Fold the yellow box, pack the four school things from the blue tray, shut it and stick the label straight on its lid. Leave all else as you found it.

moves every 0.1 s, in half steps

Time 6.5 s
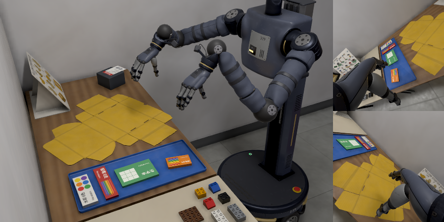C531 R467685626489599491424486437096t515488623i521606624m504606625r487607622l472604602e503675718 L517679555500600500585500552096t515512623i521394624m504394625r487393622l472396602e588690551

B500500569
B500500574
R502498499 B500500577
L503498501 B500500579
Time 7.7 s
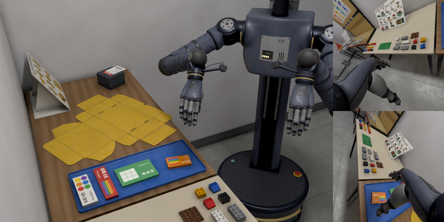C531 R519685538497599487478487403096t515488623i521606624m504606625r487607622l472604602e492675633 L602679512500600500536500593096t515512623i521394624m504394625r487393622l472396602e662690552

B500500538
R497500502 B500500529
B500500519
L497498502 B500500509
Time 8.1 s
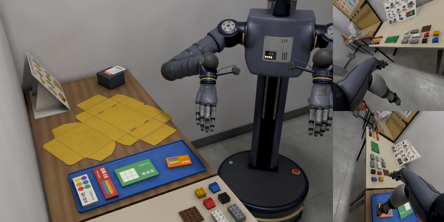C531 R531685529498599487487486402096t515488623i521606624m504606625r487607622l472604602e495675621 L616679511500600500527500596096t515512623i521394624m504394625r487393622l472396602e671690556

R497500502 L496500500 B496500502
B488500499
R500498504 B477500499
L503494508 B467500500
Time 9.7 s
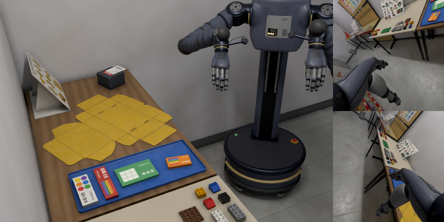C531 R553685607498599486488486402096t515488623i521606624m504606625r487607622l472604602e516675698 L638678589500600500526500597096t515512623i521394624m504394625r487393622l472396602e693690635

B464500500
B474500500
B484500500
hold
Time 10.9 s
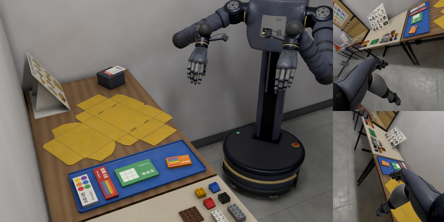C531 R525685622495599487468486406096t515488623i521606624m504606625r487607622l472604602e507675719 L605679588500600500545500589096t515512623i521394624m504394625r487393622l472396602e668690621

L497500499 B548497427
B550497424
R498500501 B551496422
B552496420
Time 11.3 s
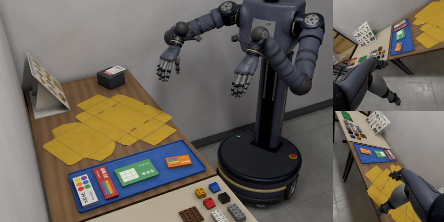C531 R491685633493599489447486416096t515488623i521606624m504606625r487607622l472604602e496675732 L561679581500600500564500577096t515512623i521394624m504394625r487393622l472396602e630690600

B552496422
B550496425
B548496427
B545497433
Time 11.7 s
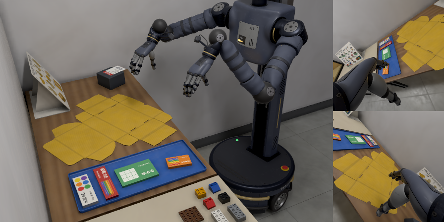C531 R460686652490599491429486431096t515488623i521606624m504606625r487607622l472604602e489675747 L515679586500600500580500559096t515512623i521394624m504394625r487393622l472396602e587690587

B541497440
B535498447
B530498455
B524499464
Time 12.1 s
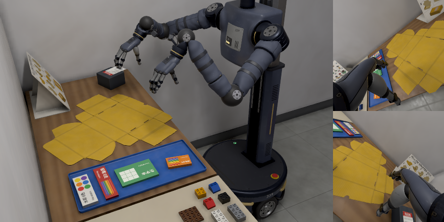C531 R441686670489599492419487443096t515488623i521606624m504606625r487607622l472604602e485675759 L484679595500600500589500545096t515512623i521394624m504394625r487393622l472396602e556690585

R503498498 L504498500 B517499474
B510499485
R505496497 L507498496
hold
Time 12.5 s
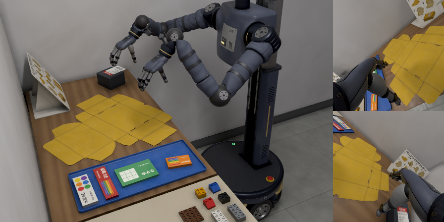C531 R435686676489599493416487448096t515488623i521606624m504606625r487607622l472604602e484675762 L475679599500600500591500541096t515512623i521394624m504394625r487393622l472396602e546690585

L504498500
hold
hold
hold
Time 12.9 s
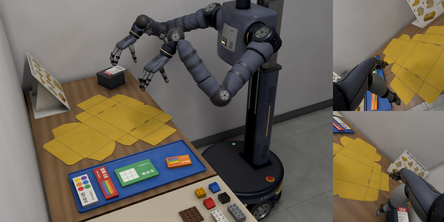C531 R436685676488599493416486448096t515488623i521606624m504606625r487607622l472604602e484675762 L476679599500600500591500541096t515512623i521394624m504394625r487393622l472396602e546690585

R500500500
hold
hold
B500500500
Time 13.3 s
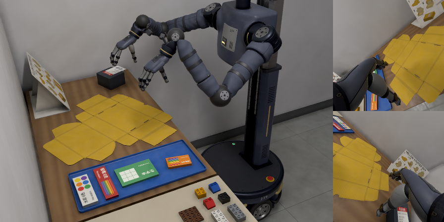C531 R436685676488599493416486448096t515488623i521606624m504606625r487607622l472604602e484675762 L476679599500600500591500541096t515512623i521394624m504394625r487393622l472396602e546690585

Re502516489
Re506542472
Re511560457
Re513562449
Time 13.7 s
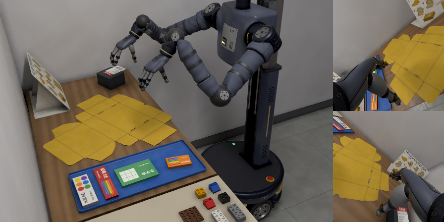C531 R436685676488599493416486448096t515488623i521606624m504606625r487607622l472604602e486683757 L476679599500600500591500541096t515512623i521394624m504394625r487393622l472396602e546690585

Re516560443
Re518556439
Re519552433
Re521548429
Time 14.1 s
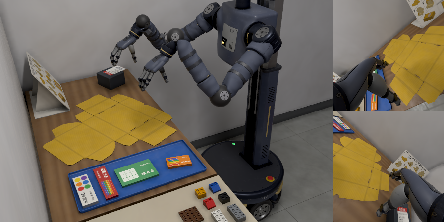C531 R436685676489599492416486448096t515488623i521606624m504606625r487607622l472604602e490695744 L476679599500600500591500541096t515512623i521394624m504394625r487393622l472396602e546690585

Re524542426
Re524534423
Re518522443
hold
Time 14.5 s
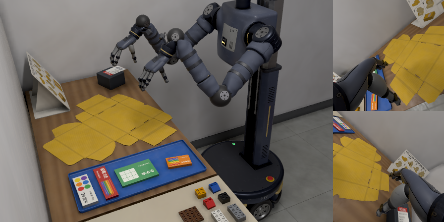C531 R436686676489599493416486448096t515488623i521606624m504606625r487607622l472604602e495703729 L476679599500600500591500541096t515512623i521394624m504394625r487393622l472396602e546690585

hold
hold
Lt502499500i500499499
Lt527482502i501494497m500494499r500498500
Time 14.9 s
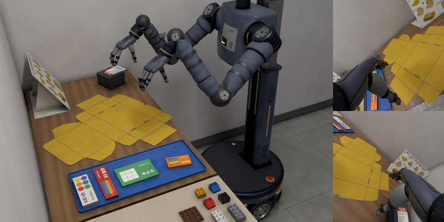C531 R436686676488599493416486448096t515488623i521606624m504606625r487607622l472604602e495703729 L476679599500600500591500541096t517511623i521394624m504394625r487393622l472396602e546690585

Lt554452492i503477488m500480496r499489496l498497498
Lt558424473i504470481m500466487r497475488l495493495
Lt527410455i504472479m500466484r496471483l491486488
Lt491425457i503485486m500477485l490485486
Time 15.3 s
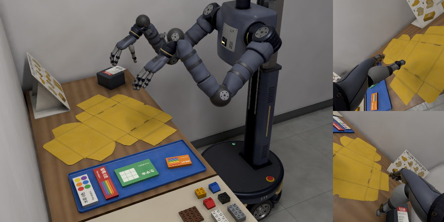C531 R436685676488599493416486448096t515488623i521606624m504606625r487607622l472604602e495703729 L476679599500600500591500541052t579427592i525363604m504357612r484366608l466388597e546690585

Lm500488491r498489491l493487488
Lt482482490i501495495m501492492r499493493l496494493
Lt490495499r499494493l498496496
Rt502501500i500501499 Lt495498500l499499499
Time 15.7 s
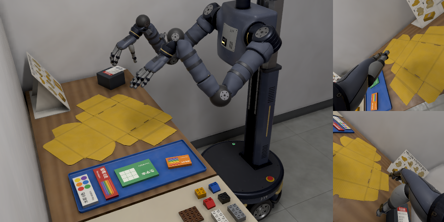C531 R436685676488599493416486448096t515488623i521606624m504606625r487607622l472604602e495703729 L476679599500600500591500541030t557397575i527356597m505347602r483356599l461381590e546690585

Rt527518502i501506497m500506499r500502499 Lt498499500i500499498m500499499l499497497
Rt554548492i503523488m500520496r499511496l498503498 Li500499498l500500499
Rt558576473i504530481m500534487r497525488l495507495
Rt527590455i504528479m500534484r496529483l491514488 Li500499498
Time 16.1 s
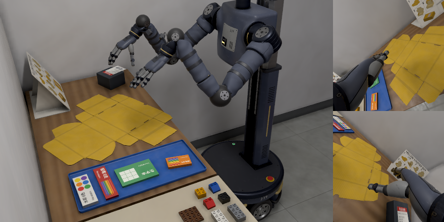C531 R436685676488599493416486448073t576543610i524630610m504632618r486624615l469607601e495703729 L476679599500600500591500541029t556396575i527358599m505347602r483355597l461382591e546690585

Rt492574457i503515486m501523485l490515486 Lt501500500l499496495
Rm501511491r498510492l493513488
Rt482520488i501505495m500508492r499508492l496506493
Rt492506497r499507493l498504496 Lt497499500
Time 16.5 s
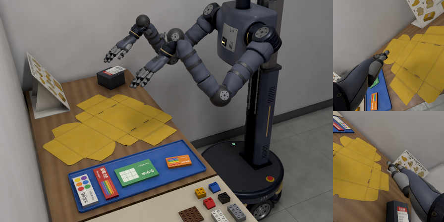C531 R436685676488599493416486448029t559603574i527643598m504651604r483642601l461619590e495703729 L476679599500600500591500541029t557397574i526359600m505347602r483355597l461380589e546690585

R490512495t495502500l499501499 L504516495
R461544484502498496500t497501501i500501498m500501499l499503497 L510554482500504500500
R436574474503498493500i500501498l500500499 L516588469500506500500t501500500
R427586471504498495500 L518598462500504500500
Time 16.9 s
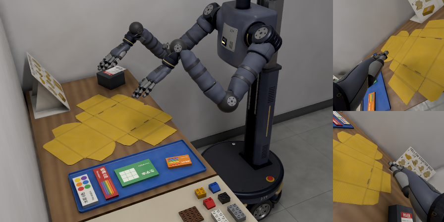C531 R426697672492600494416490447029t556604575i527642598m504653602r483645597l461620589e495703728 L478692594500600500593500538028t555396575i526359600m505347602r482355597l461380589e554697583

R425584472504498495500i500501498 L520596461500504500500t501500500
R426582476504500495500t501500500l499504495 L521596463500506500500t501500500
R426582476502500496500 L520596464500506500500
R426584474502498496500 L518594462500506500500
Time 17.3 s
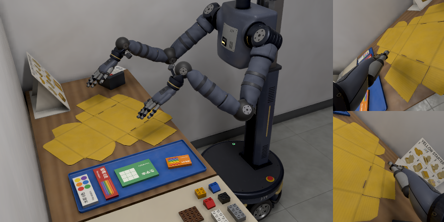C531 R411715666497600497416496445029t557603574i526641600m504653602r483645597l461620589e493700723 L483713586500600500594500534028t556396574i526359600m505347602r482355597l461380588e570706581

R429582474503498498500t497501500e470458476 L518590462t499500500
R436574477503498498500e470452472 L519580467501504502500
R439566482502500499500e471444459 L517572470500504500500
R460546485502500499500t501500500e481454462 L511550481500504500500
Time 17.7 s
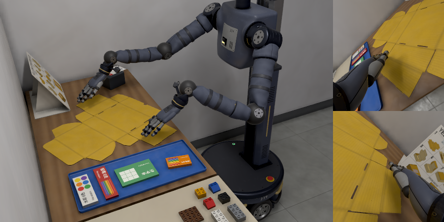C531 R397730661501600500417501444028t554605574i526641600m504653602r482645597l461620589e486689715 L486730579501600500595499531028t555396574i526359600m505347602r482355597l461380588e583711580

R483518492 L505522490
hold
R498498501t501500500
hold
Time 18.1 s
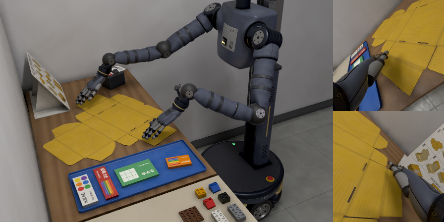C531 R396732661500600500417500444029t556604574i526641600m504653602r482645597l461620589e485686713 L487731578500600500595500530028t555396574i526359600m505347602r482355597l461379588e585711580

hold
R499512498t497501500 L497512499
R494530499t496501500 L494530502
R496536500t497501500 L494538502
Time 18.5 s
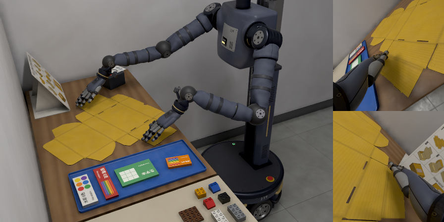C531 R396736661500600500417501444028t553605574i526641600m504653602r482645597l461620588e485685712 L486735579500600500595500530028t555396574i526359600m505347602r482355597l460379588e585712581

R497530502t501500500 L496530500
R499520503 L500518500
hold
Rt501499500 L500502500
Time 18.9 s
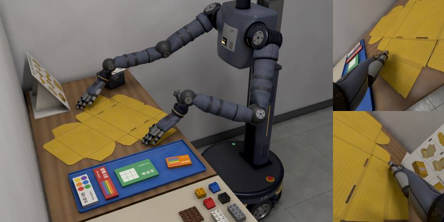C531 R395739661500600500417500444028t555604574i526641600m504654602r482645597l461620588e485685711 L486738579500600500595500530028t555396574i526359600m505347602r482355597l460379588e586713582

hold
Rt501500500 L500500500
R500502500 L500502500
R501504502t499500500 L500504500
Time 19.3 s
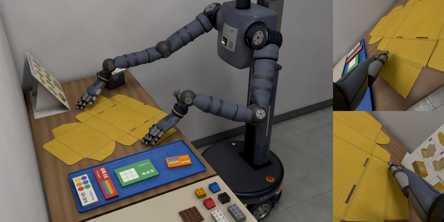C531 R395739661500600500417500444029t557604574i526641600m504654601r482645597l461621588e485685711 L486739579500600500595500531029t555396574i526358600m505347602r482355597l460379588e586713582

Rm500499501 L500504500i501497496
R500504500 L500504500i501497496
Li501497495
Rm500498502 Li501498495
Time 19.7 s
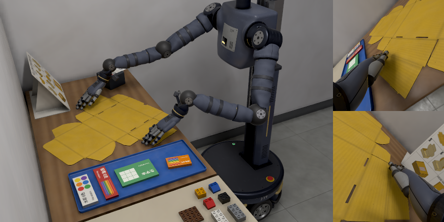C531 R395739661499600500417500444029t555604574i526641600m504654601r482645597l460621588e485685711 L486739579500600500595500531029t555396574i527357598m505346601r482355597l460379588e586713582

hold
R505502504t500501500i500502497 L502502503i500499497l500501500
R512502511i501503496m500498503 L509502511i499500500
R519502519i500502497 L510502512
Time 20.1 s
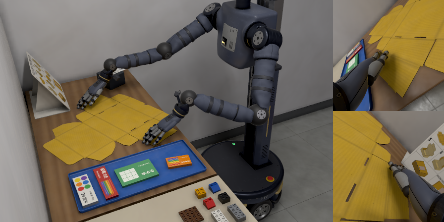C531 R397739662499600500417500444029t556604574i527642599m504655601r482645597l460621588e486688713 L487739580500600500595500531031t555396574i527356595m504345600r482355597l461382591e587714582

R523502521 L509500506i500501502m500502502l499496495
R530502524t501500500i500502497 L508500502
R537502528i501502496m500498502 L509502499m500503503
R547502532501502497500i501502496 L509502499
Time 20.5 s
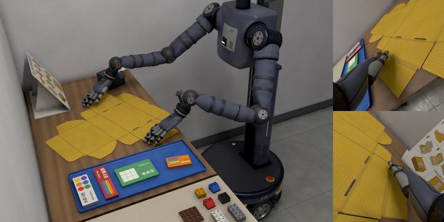C531 R404739668499600500417499445029t556604574i527642599m504654601r482645597l460621588e491697721 L488739580500600500595500530030t555396574i527356596m504345600r482355597l460380588e589714582

R553502538t498500500i501502495m500498502 L509500499500502500500
R556502543t500500501m500497503 L510500501m500503504
R561500547501502497500 L509502504m500503504
R563498547t501500500i500501500 L510502505502502499500
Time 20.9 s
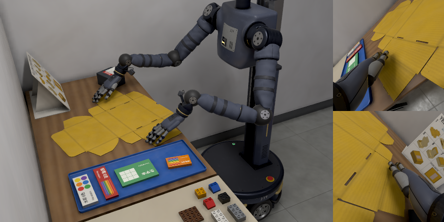C531 R416739677499600500416499446030t556603575i527644595m505653602r482645597l460621588e499707732 L490739581499600500596501529030t555396574i527357596m504345600r482355597l460379588e591714582

R565500546i500500502 L512500507m500504504
R565502546 L511500510m501504504
R566502548501502497500m500498503l500499500 L509502511499502498500m501504504
R563502547 L509502513
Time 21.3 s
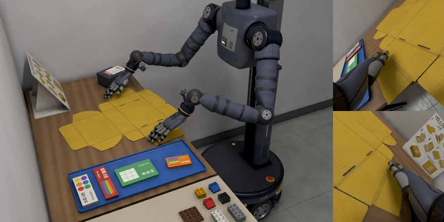C531 R430739687499600500415499447030t556604574i527644597m505654602r482645597l461620589e510715744 L493739583499600500596501528029t555396574i527357596m504347601r482355597l460379588e593714582

R561500544 L510502515
R558500539501502497500m500498502l499504495 L510502515502502499500
R555502534 L511500514
R550502530 L512500511501502497500m502504504
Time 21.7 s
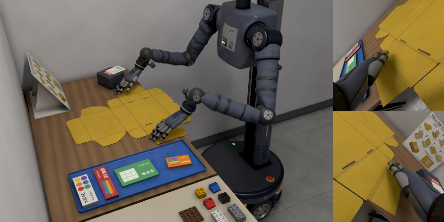C531 R442739696499600500415499448030t556604574i527644597m505654602r482645597l461620589e520718755 L495739586499600500596501527029t555396574i527357596m504347602r482355597l460379588e595715582

R542500525m500497503 L510502512m502504504
R535500521 L509502511m502504505
R527502516 L508504509m502503504
R516502511m499498502 L506502506m502504505
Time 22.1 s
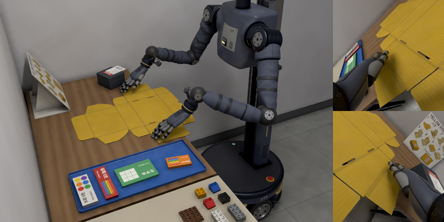C531 R449739700500600500415500448030t556604574i527644597m505653602r482645597l460621588e526719760 L497739588499600500596501527030t555396574i527357596m504346601r482355597l460379588e596716583

hold
hold
R500500500 L503504501m501504505
R507500503 L509502504
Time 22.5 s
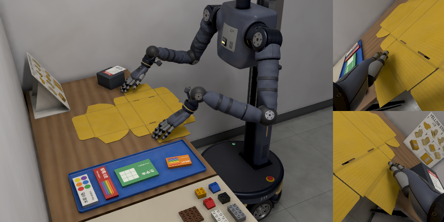C531 R449739700500600500415500447029t556604574i527644597m504653602r482645597l460621588e527719761 L497739588499600500596501527030t555396574i527357596m505346601r482355597l460379588e597716583

R516502506 L519502507
R519502507 L523502509m501505505l500501500
R518496505 L519498507m500506506
R513470501m501498503 L499468498501506502500
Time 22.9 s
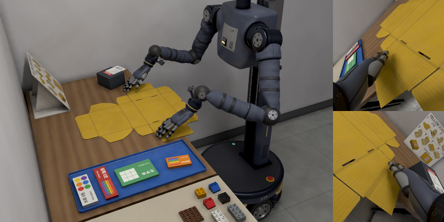C531 R453738702500600500415500448029t556604574i527644597m503652603r482645597l460621588e529719763 L501738590499600500596501526029t555396574i527357596m505348604r482355597l461382591e600716583

R511448495500498500500m501498503 L477438491504514507500m500504504l499496495
R532460484495488503500m501501499 L465442489506526517500m500499498
R559490474494478506500 L464464492509540525500m499496496
R574506467493476507500m500502497 L466478495511546531500m499496496
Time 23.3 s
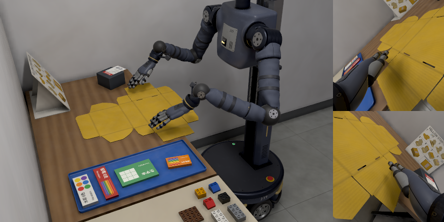C531 R462732698497600497421496439029t556604574i527644597m505652603r482645597l460621588e531719765 L493728588486599506599514504029t555396574i527357596m505348604r482355597l460380588e598712578

R573510465492476505500 L465480494512546533500
R573514465492476505500m500501499 L463482490512546533500m500499499
R571516466492476505500 L459482488512546533500
R571516466492476505500 L459480488512546533500
